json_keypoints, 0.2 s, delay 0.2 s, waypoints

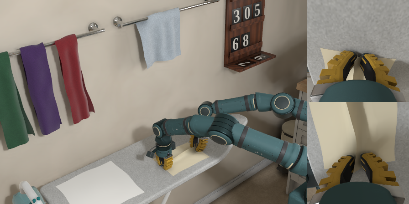R 680 191 895, 1 31 -95, 100 -3 0, 13. L 681 388 892, 0 0 -100, 100 -2 0, 12. Camera -412 1202 1940, 72 -51 -47, -60 -79 -6
{"right": {"points": [678.3, 154.0, 1009.2, 663.3, 191.6, 895.1, 695.9, 190.8, 895.2]}, "left": {"points": [680.5, 388.1, 1012.4, 697.1, 388.0, 892.5, 664.9, 388.6, 892.4]}}

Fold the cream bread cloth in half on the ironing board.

{"right": {"points": [679.0, 158.5, 1009.8, 666.1, 196.0, 895.7, 693.6, 195.2, 895.7]}, "left": {"points": [681.8, 385.5, 1012.9, 694.2, 384.6, 892.9, 669.0, 385.3, 892.9]}}
